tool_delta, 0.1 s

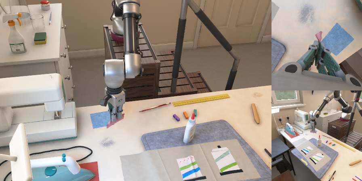R -73 846 861, 0 100 -1, -59 1 80, 2. Camera 911, 1 63 78, 100 -2 0

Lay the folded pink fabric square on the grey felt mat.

R497493480500500500503
